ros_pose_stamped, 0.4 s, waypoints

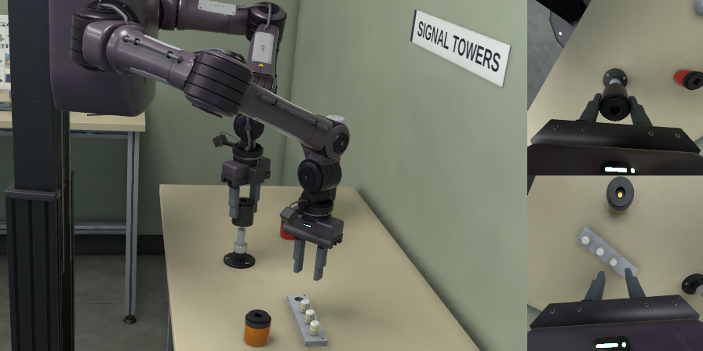R 502 -242 869, 0 1 -100, -83 56 1, 36. L 359 -16 894, 0 0 -100, 70 71 0, 49. Base. Camera 382 -1548 1538, 1 94 -34, 100 2 8
right_pose: {position: {x: 0.5024, y: -0.2421, z: 0.8690}, orientation: {x: -0.470, y: 0.883, z: 0.004, w: 0.000}}
right_gripper: {position: 0.0364}
left_pose: {position: {x: 0.3592, y: -0.0157, z: 0.8940}, orientation: {x: 0.380, y: 0.925, z: 0.002, w: 0.001}}
left_gripper: {position: 0.0491}
base: {forward: 0.0000, left: 0.0000, turn_left: 0.000}

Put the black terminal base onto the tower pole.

right_pose: {position: {x: 0.5056, y: -0.2473, z: 0.8593}, orientation: {x: -0.470, y: 0.883, z: 0.002, w: 0.001}}
left_pose: {position: {x: 0.3588, y: -0.0151, z: 0.8944}, orientation: {x: 0.380, y: 0.925, z: 0.002, w: 0.002}}
left_gripper: {position: 0.0395}
